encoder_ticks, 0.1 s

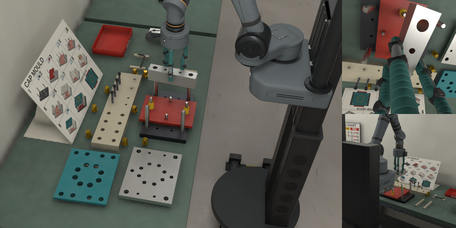R joints -45 53 16 132 -11 38 110, 435 70 225, -1 -1 -100, -80 59 0, 52. Torso joints 876. Base. Camera 280 1395 1304, 8 -71 -70, -99 -15 4
1537,2652,2233,3544,1925,2476,3295,52,876,0,0,2048

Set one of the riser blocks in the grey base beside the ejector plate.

1493,2607,2228,3511,1926,2521,3327,43,876,0,0,2048
